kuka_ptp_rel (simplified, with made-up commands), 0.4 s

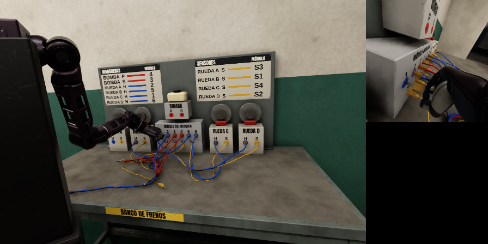R joints 16 -1 52 89 -53 -67 92, 333 -528 89, 28 -37 -89, -65 -75 10, 0, tips 14 31 89, 16 47 92, 5 38 53, -8 36 47, -18 35 43. Torso joints 883. Base. Camera -688 -199 423, 88 -41 -22, -44 -90 -7

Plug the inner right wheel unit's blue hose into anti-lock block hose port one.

PTP_REL {A1 0.36, A2 0.15, A3 -0.12, A4 -0.40, A5 -0.24, A6 -0.07, A7 0.14}
GRIP(0.3)
